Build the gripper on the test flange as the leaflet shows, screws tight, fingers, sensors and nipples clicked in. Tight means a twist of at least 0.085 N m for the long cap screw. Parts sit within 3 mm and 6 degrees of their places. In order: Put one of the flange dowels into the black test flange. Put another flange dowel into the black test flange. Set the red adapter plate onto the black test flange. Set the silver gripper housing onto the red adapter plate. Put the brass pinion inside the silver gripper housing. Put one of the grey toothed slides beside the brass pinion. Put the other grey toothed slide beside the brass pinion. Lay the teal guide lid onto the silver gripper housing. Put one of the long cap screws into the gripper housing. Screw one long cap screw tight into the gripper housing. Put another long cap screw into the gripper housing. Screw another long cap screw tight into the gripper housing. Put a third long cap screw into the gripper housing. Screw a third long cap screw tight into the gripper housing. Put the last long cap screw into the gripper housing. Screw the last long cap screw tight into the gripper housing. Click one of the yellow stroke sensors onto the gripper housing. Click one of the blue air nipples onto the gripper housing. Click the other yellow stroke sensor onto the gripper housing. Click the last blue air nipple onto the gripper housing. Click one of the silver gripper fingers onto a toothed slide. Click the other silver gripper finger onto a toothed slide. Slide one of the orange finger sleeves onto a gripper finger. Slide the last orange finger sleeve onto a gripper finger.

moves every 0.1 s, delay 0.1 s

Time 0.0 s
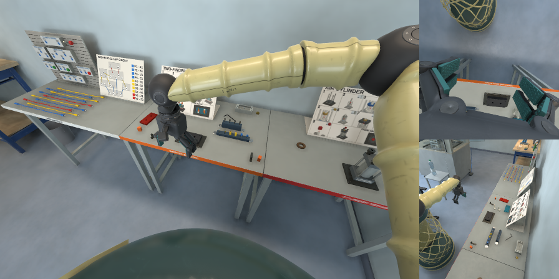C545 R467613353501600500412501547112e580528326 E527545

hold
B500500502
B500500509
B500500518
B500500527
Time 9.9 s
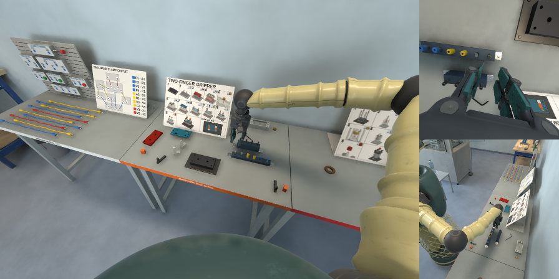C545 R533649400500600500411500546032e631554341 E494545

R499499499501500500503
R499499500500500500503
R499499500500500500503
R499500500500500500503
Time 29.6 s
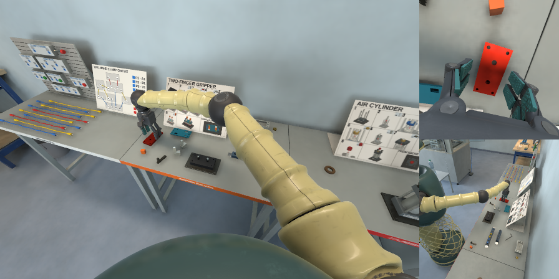C545 R413667430501600500410501543075e509581365 E494545

R499513500501499500500
R499509500
R500504500500500500503
R500501500500500500503
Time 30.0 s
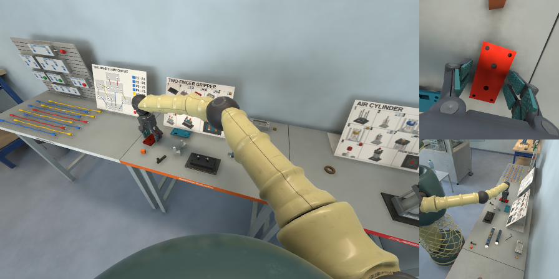C545 R412671430501600500409501542078e508583364 E494545

R500500500500500500496
hold
R500500500500500500473
hold
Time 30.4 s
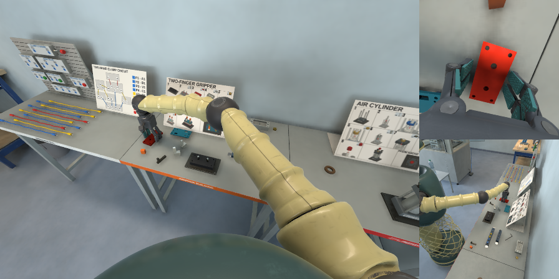C545 R412671430501600500409501542062e508583364 E494545

hold
hold
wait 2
R500496500
R501491499
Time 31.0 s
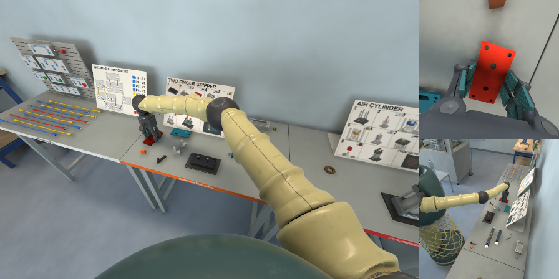C545 R413671430501600500409501542058e508583364 E494545

R504484497500502500500
R509480494500505500500
R519478488500510500500
R529478483500515500500
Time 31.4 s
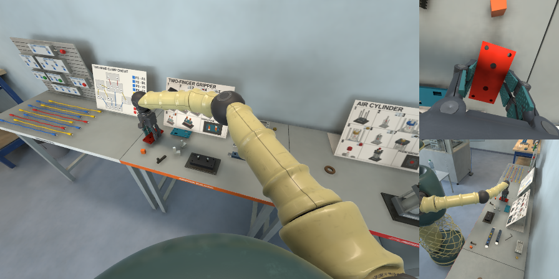C545 R417663427502600501413501550058e517576367 E494545

R538479478499519500500
R542481475499521500500
R543482474499522500500
R544483473498522500500
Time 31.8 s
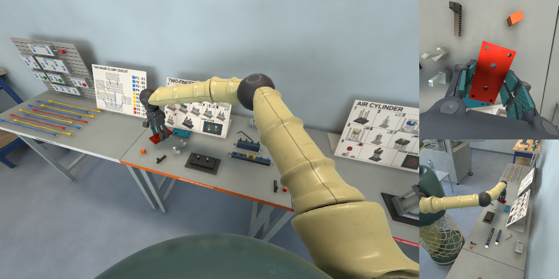C545 R434655416501600502433500574058e539563370 E494545

R544486473498522500500
R545490473499523500500
R546494473499524499500
R546498472499524499500
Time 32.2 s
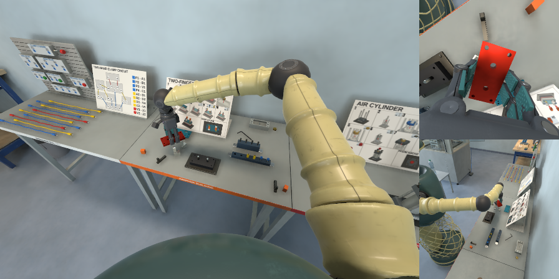C545 R454651404501600501463499593058e561554369 E494545

R545500472499523500500
R546502473499523500500e546492491
R546503473499523500500e544495490
R546504472499523499500
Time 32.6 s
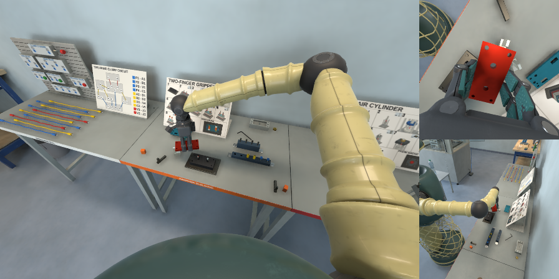C545 R471652393501600501493499600058e576550366 E494545

R543505474499523499500
R539505476499521500500
R530504482499515500500
R519502489499509499500
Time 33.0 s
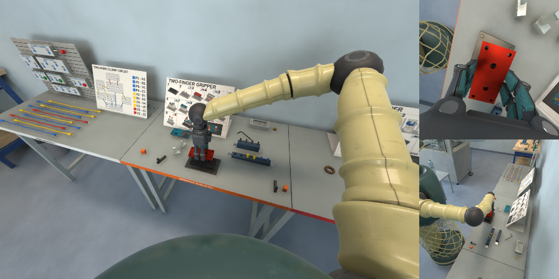C545 R490654381500600500527500596058e597547359 E494545

R508501495499505499500
hold
hold
hold
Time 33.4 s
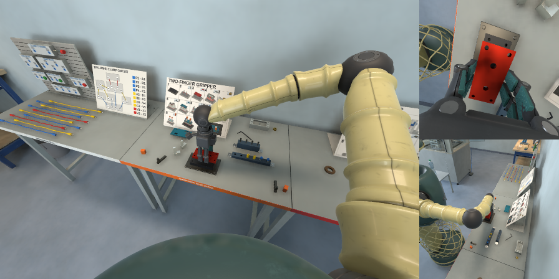C545 R493655380501600499531500595058e599547358 E494545

R498500500
R495501501
R493502501
R492503502
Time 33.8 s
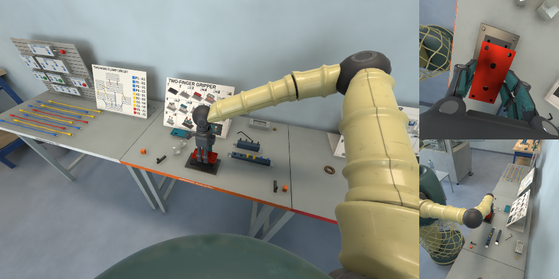C545 R491655380501600499531501595058e598547359 E494545

R494504502501500501500
R497505501
R499505500
R500506500
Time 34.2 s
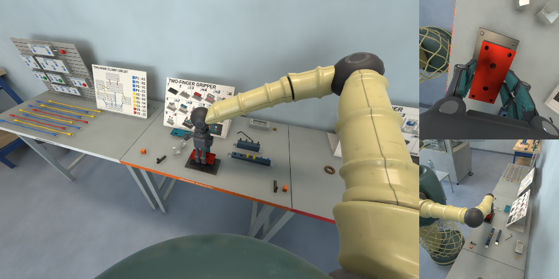C545 R489658381501600500531500595058e595549360 E494545

R500509500
R499511500
R499511499
R500509499
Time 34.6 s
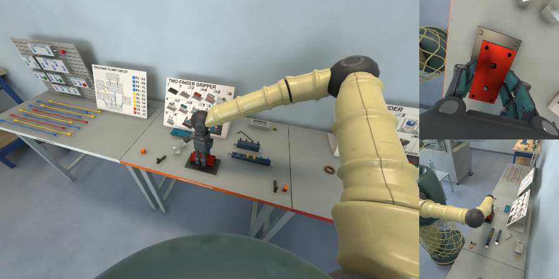C545 R489662381501600500531500595058e594551361 E494545

R500505500
R500502500
hold
hold
R500502500500500500514
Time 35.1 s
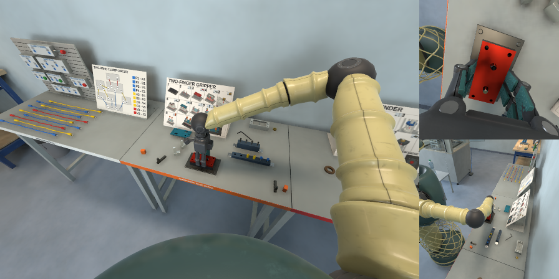C545 R489664381501600499531500595058e594552361 E494545

R500502500500500500512
hold
hold
R500497499
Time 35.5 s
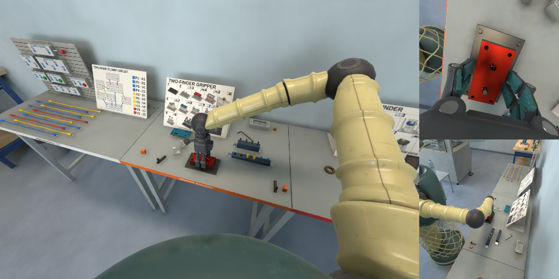C545 R489665381501600499531501595070e594553361 E494545

R500494499
R500489500e503497498
R501483502e504494497
R507480506500500500504e511490494
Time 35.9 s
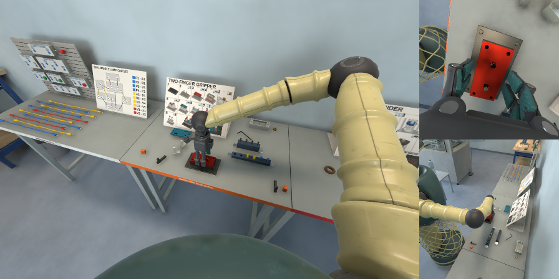C545 R489660381501600499531500595070e595550360 E494545

R516481513e516491492
R526485521e524495489
R534488528e526499488
R539491532
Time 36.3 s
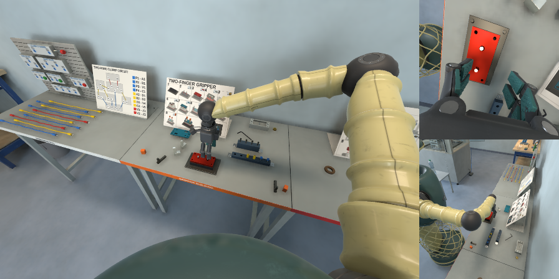C545 R500653389500600499531500595074e605548356 E494545

R541492534
R541494534
R540495534501501500500
R540496533501501499505
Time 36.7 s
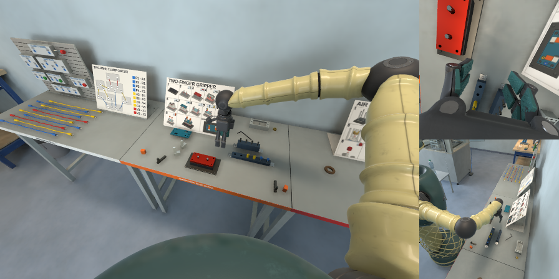C545 R519650404500600499531501595074e616549350 E494545

R541497533
R541498534
R541500534e515509492
R541501534501501500500
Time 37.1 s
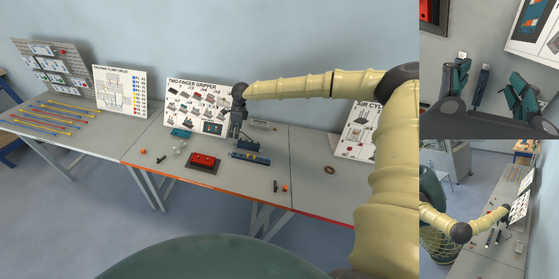C545 R537649419500600499531500595079e623551346 E494545

R541502533
R540503533
R540504533
R540505533501500500505
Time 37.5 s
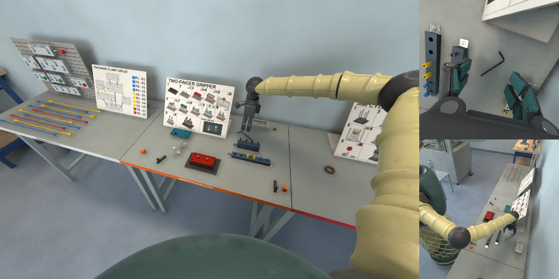C545 R556651434500600500532500595079e626555345 E494545

R540507533
R539508532
R536508531501501499500
R529507525
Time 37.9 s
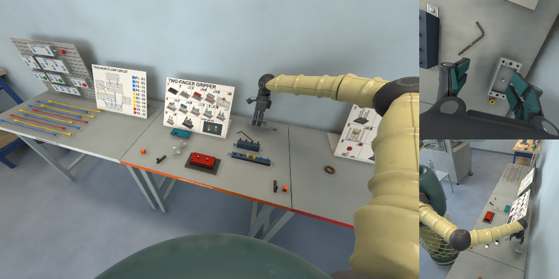C545 R574654448499600499533501595084e625560346 E494545

R520504517
R511502509
R503500503501500499503
R499499501500500499503
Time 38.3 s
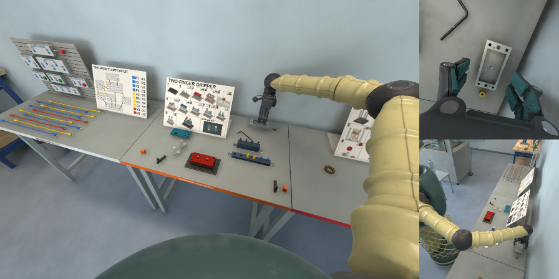C545 R580656453500600500533500594087e624562347 E494545

R498499500500500500495
hold
hold
hold
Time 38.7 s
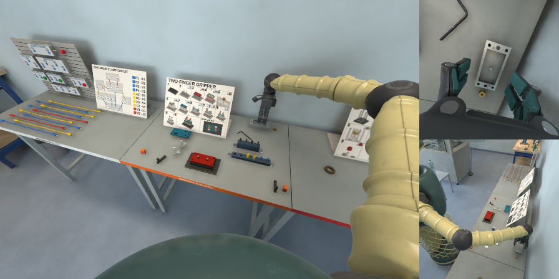C545 R580656453500600500533500594082e623562347 E494545

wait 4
R499499500
hold
hold
R499499499
hold
R499501500500500500503
R499504501500500500503
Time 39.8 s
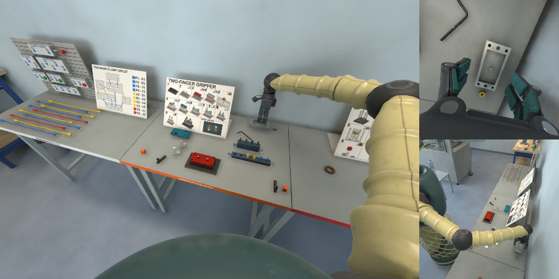C545 R580656453500600500533500594082e623562347 E494545

R498509502500500499494
R498514502
R498517502500500500490
R498517501
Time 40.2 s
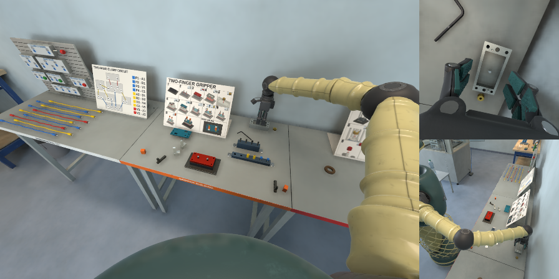C545 R579660454501600500533500594074e622564349 E494545

R499516500
R500513500
R500509499
R499505499
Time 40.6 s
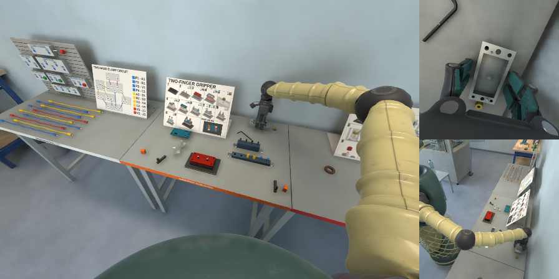C545 R579668454500600500533500594074e620568350 E494545

hold
R500500500
R500499500500499499472
hold
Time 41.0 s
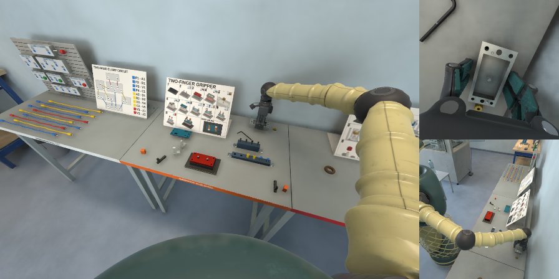C545 R579668454501600500532500595071e620568350 E494545

hold
R499500499
hold
hold
R499496499
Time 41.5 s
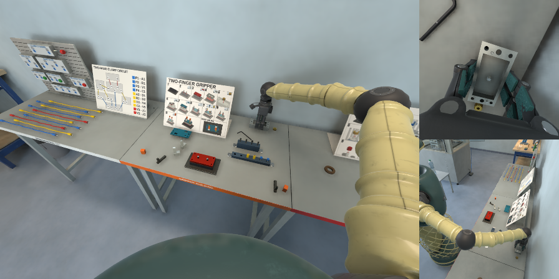C545 R579668454501600500532500595058e620568350 E494545

R499491499
R495483497
R489477491
R479476481
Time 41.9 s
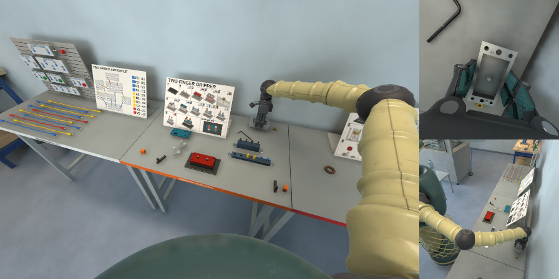C545 R576663452501600500532500595058e621564349 E494545

R469478473
R462481467
R459483465e506488494
R458483464
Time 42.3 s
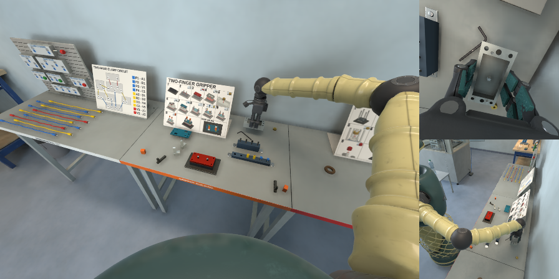C545 R561655439502600500532499595058e625557346 E494545

R459484463
R458484463
R457485463
R457488463
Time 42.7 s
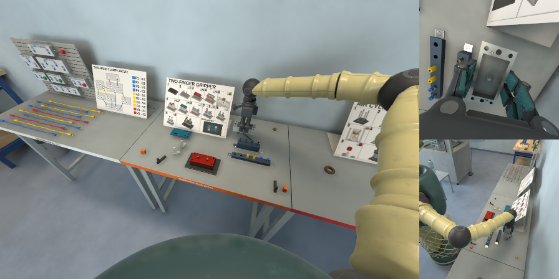C545 R545650425501600500532499595058e624553345 E494545

R457492462499499501500
R457495462
R457499463
R457502462e482497510
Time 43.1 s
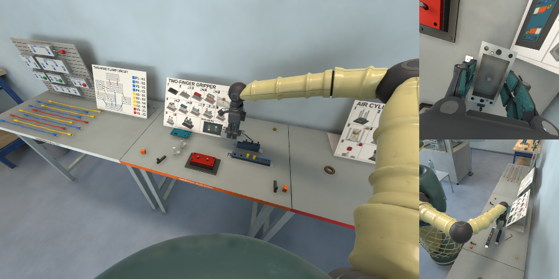C545 R527647409501600500531500595058e620548347 E494545

R456503462500499500500e479499512
R457504462
R458504463
R459504464
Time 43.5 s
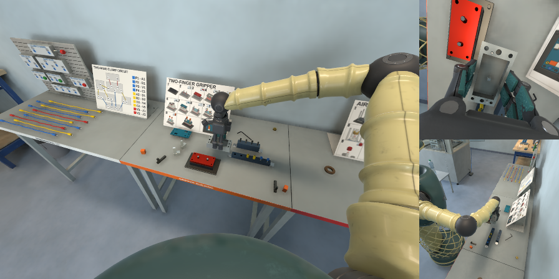C545 R505650391501600501531499595058e609546353 E494545

R462503467
R472502475
R483500484
R492499492
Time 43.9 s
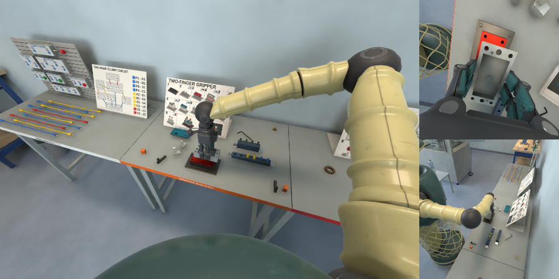C545 R493652380501600500531499595058e599545358 E494545

hold
hold
hold
hold
R497499500
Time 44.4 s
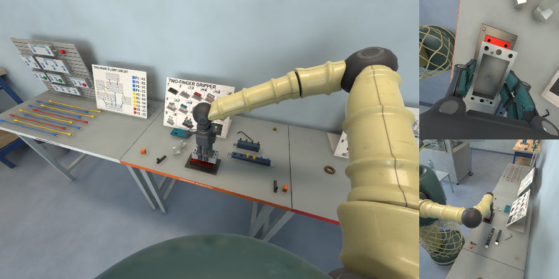C545 R492652379501600500531499595058e599545358 E494545

R495500501
R493501502
R492501502
R494503501
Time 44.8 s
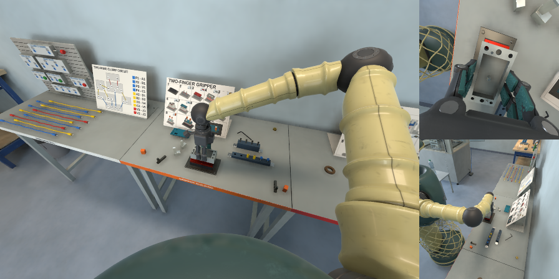C545 R489653380501600500531500595058e596545359 E494545

R497504500
R499505500
R500506500
R500507499
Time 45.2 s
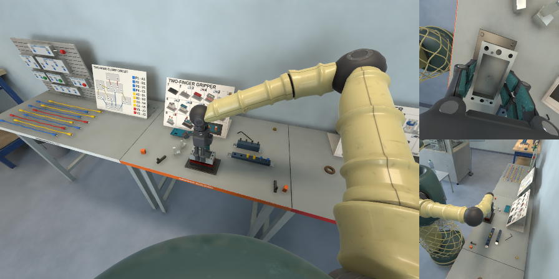C545 R489655381501600500531499595058e595546360 E494545

R499506499e498508502
R499504500
R500501500
R500500500500500500500
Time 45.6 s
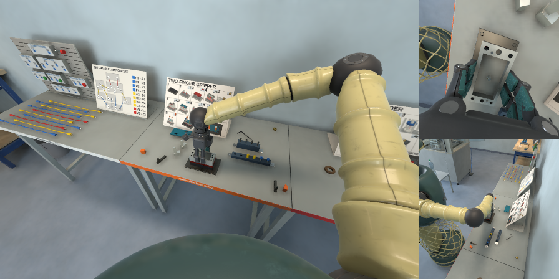C545 R489658381501600500531500595058e594549360 E494545

hold
hold
R500499500
R500500500500500500514
R500499499500500500512
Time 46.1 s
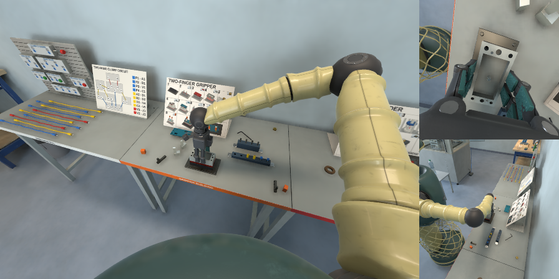C545 R489658381501600500530500595058e595549360 E494545

hold
R499500500
R499500500
R500496500
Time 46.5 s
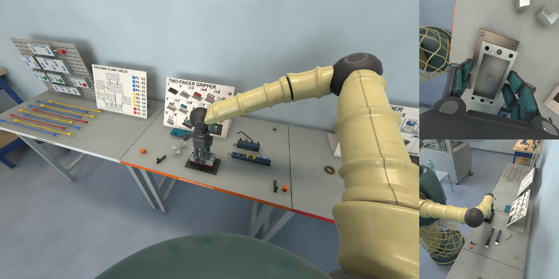C545 R489658381501600500530500595070e594549360 E494545

R500491500
R500485500
R500480500
R505479502500500499500
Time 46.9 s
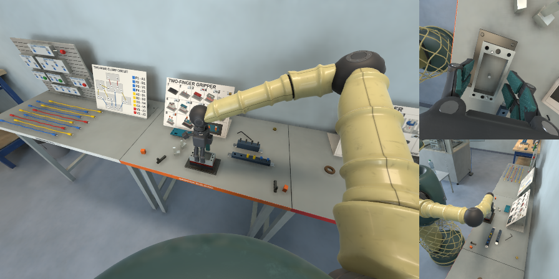C545 R489653381501600500530500595070e596545359 E494545

R512480506499501498497
R523485513499501497500
R534492520499501496495
R542496524498501496500
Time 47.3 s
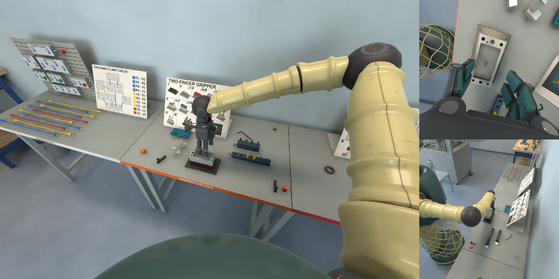C545 R494646384504600499531499595067e600542357 E494545

R545498525498501496500
R546499526499502495500e523503489
R547500526499502494495e521504490
R547501527499501495500
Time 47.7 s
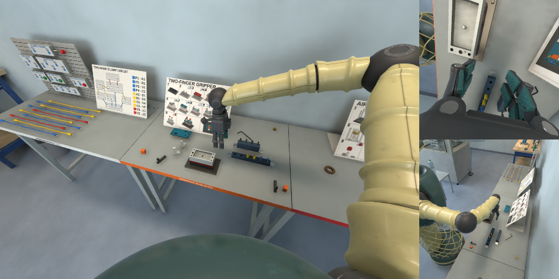C545 R514644394509600497533500594064e610542351 E494545

R546502527498501495500
R546503526498502494497
R546504526499502494495
R546505526499501495500
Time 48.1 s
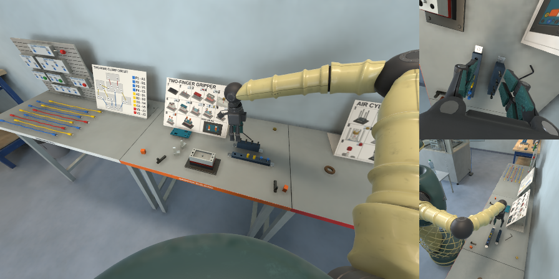C545 R538645407517598493536501593054e619544347 E494545

R546505526499501495497
R546506526499501495500
R546507526499501494500e505509499
R545508526499501494500
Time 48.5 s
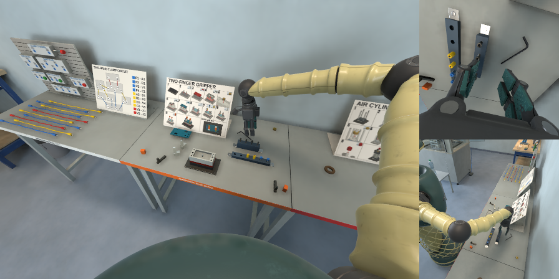C545 R556648417523597490537501593051e622545345 E494545

R545509526499502495495
R545510526499502495500
R545511526498501495500
R545511526498501495500
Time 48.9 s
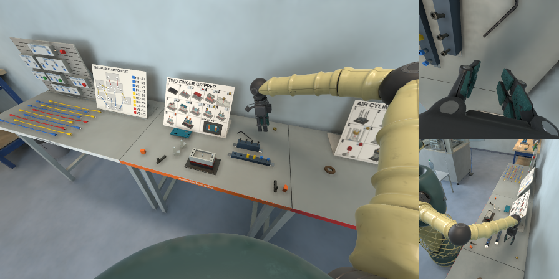C545 R577651428529595487540501592046e623550346 E494545

R544512526499501495495
R542512524500501495500
R538512522500501495500
R528509517500500496500
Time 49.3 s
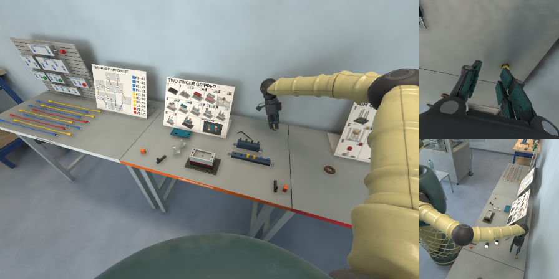C545 R599657440535592483542501591041e619556349 E494545

R517506511500500497500
R507502505
hold
hold
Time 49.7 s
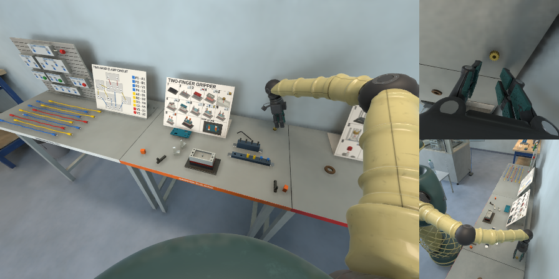C545 R606660444538591482543500590041e618559351 E494545

R499499500
R499500500500500500497
R499502500
R498506500500500499495
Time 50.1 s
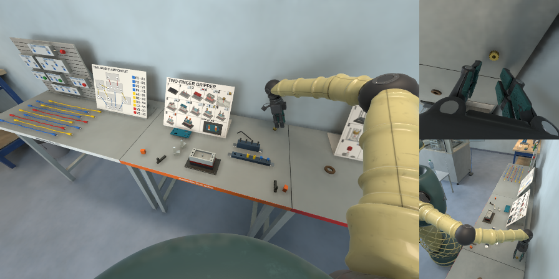C545 R606660445538591482542500591039e618558351 E494545

R497511500
R497515501
R498514501
R498512500
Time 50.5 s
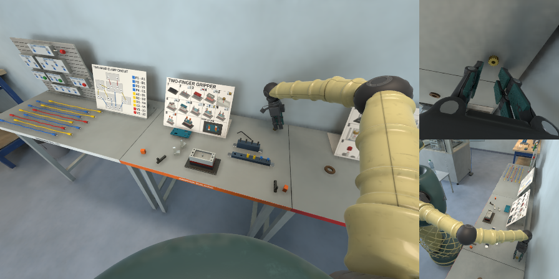C545 R605665445539590482543500591034e616562352 E494545

R499508499
R499503500500499500503
R499500500500499500503
R499500500500500500503
